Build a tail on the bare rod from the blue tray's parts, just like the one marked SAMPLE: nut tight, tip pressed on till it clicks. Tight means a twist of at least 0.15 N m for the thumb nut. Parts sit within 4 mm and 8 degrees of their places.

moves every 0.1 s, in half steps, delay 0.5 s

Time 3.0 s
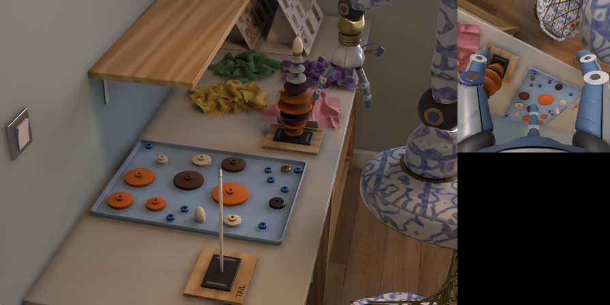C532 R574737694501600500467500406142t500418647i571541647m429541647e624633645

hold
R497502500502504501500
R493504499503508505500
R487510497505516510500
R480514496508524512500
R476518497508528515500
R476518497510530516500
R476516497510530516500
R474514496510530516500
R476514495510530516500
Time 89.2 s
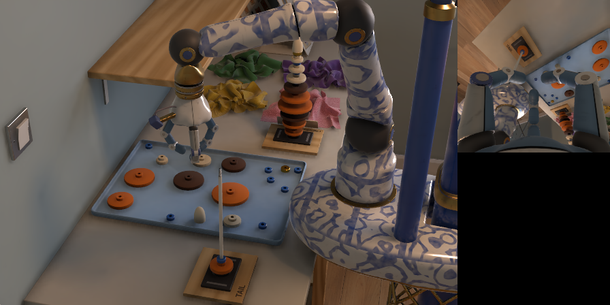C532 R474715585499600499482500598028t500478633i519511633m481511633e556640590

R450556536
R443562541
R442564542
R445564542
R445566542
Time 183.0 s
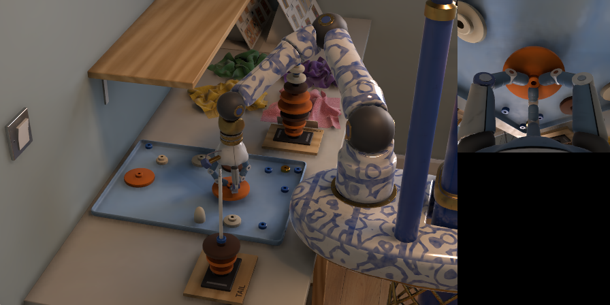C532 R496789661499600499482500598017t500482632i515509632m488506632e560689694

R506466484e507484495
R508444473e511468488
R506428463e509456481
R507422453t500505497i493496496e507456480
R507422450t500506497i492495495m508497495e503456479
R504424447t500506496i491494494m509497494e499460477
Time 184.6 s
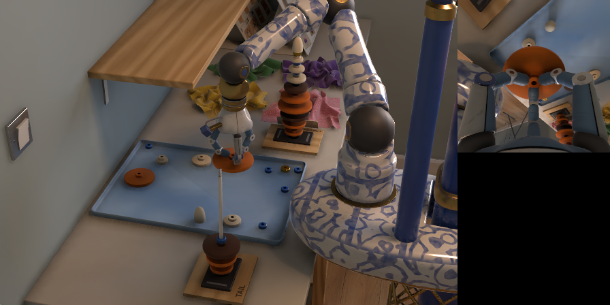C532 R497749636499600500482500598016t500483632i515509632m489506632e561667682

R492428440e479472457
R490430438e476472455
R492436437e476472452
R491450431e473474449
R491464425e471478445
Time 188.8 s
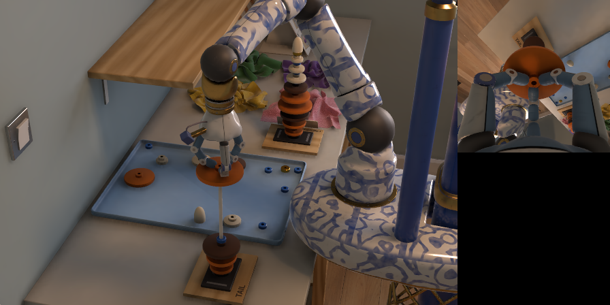C532 R490721580499600499482500598016t500483632i515509632m488506632e537648644

R500510500
R500510500
R500512500
R500512500
R502510501
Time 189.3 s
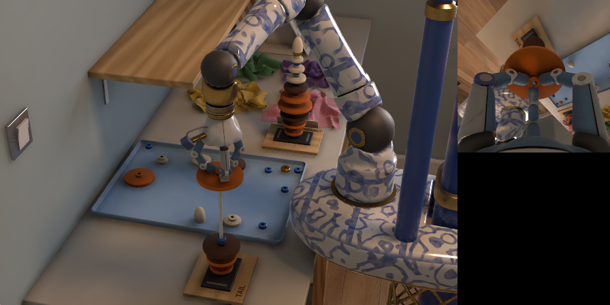C532 R490724580499600499482500598016t500483632i515509632m488506632e537648644

R502510501
R500510500
R500512500
R500512500
R500510500
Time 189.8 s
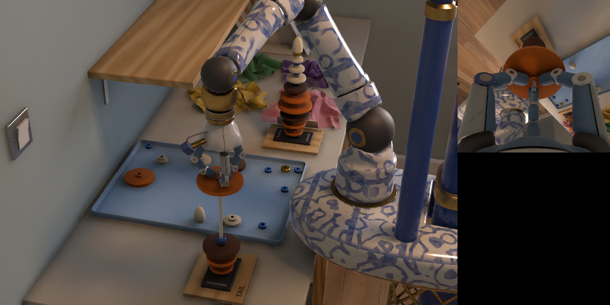C532 R490727580499600499482500598016t500483632i515509632m488506632e536649644

R500510500
R500510500
R500512500
R500512500
R500510500
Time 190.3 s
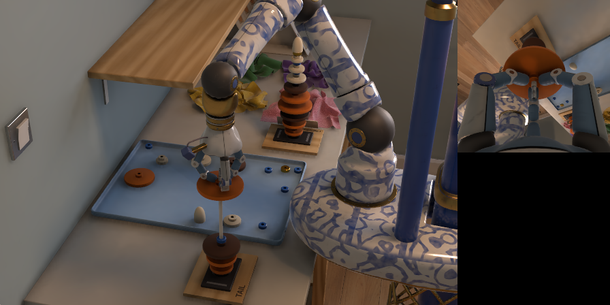C532 R490730580499600499482500598016t500483632i515509632m488506632e536649644

R500510500
R500510500
R500512500
R502512501
R502510501
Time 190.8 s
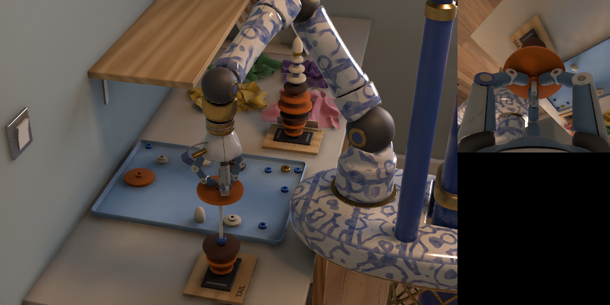C532 R490733580499600499482500598016t500483632i515509632m488506632e535649644

R500510500
R500508500
hold
R500500500
hold
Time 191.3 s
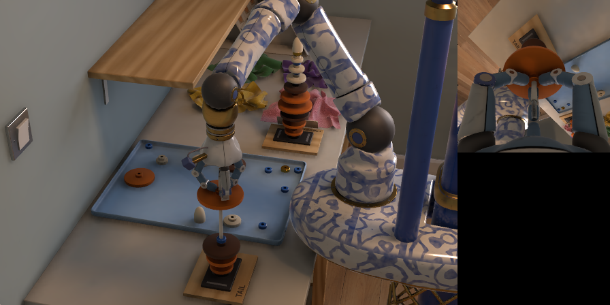C532 R490737580499600499482500598016t500483632i515509632m488506632e534650644

hold
Rt500502499i496498498m503499498
Rt500500499i499500500m501500500
Rt500499500i501500500m499500500
Rt500498500i502501500m499501500
Rt500498500m498501499
Rt500497500i502501500m498502500
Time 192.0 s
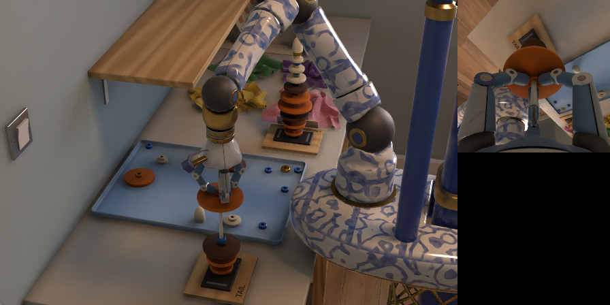C532 R490738580499600499482500598016t500483632i515509632m488506632e533650643

Rt500497500i503502500m495503500
Ri502501500m495504500
Rm496503500
hold
Rt500500501
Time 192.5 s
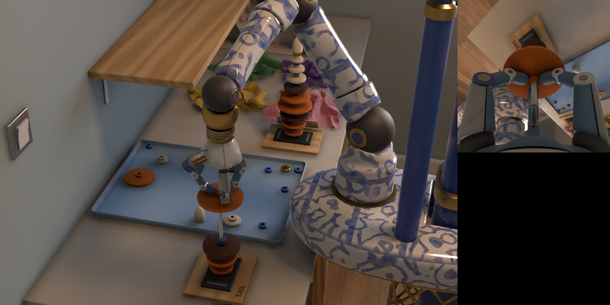C532 R490738580499600499482500598021t500480632i517510632m486507632e533650643

hold
hold
R500482500
R500462500
R500438500e518490500
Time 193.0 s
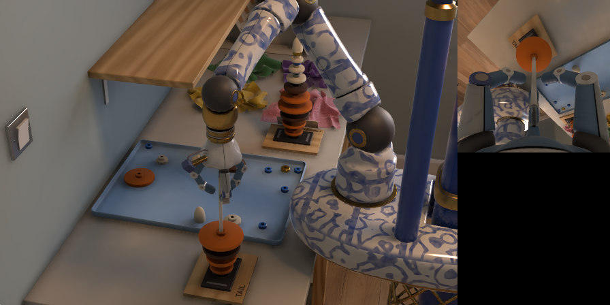C532 R490738580499600499482500598028t500478633i519511632m481511632e533650643

R502422501e521488500
R502416501e523488499
R502422504e521488497
R502444525e522492511
R503470551e526498531
R506492575e532506549
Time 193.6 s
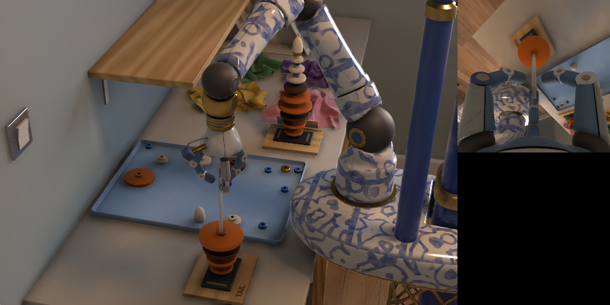C532 R490728580499600499482501598028t500478633i519511632m481511632e536648644

R510508586e536512559
R513524586e536516559
R516536578e533518556
R519544572e532520552
R520550568e533522550
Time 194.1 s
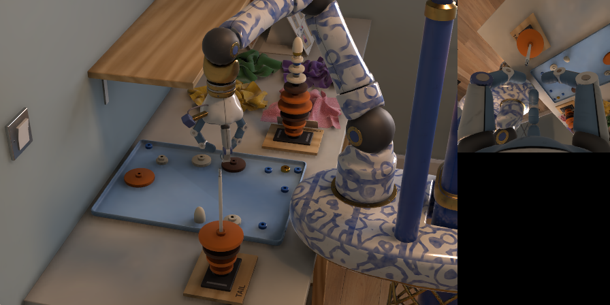C532 R491714587499600499482501598028t500478633i519511632m481511632e543646647

R520552568e531524546
R519552567e533526545
R520552565e534526540
R521552564e536526537
R523554565e538526539
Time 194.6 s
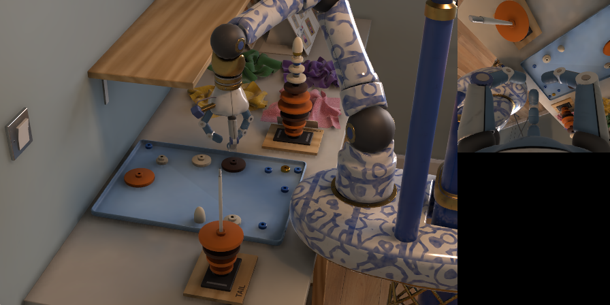C532 R495724610499600499482501598028t500478633i519511632m481511632e554652665

R522556569e539528537
R523558571e541530536
R523558571e542532531
R522554569e542530528
R520550568e541530526
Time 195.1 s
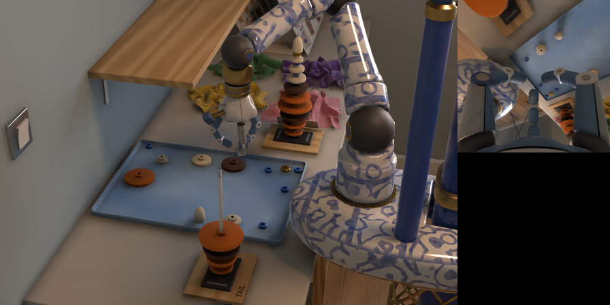C532 R500736625499600499482501598028t500478633i519511632m481511632e561657674

R520550568e538530523
R520552568e537530522
R520554568e537530519
R523554568e538532517
R522552569e536532516
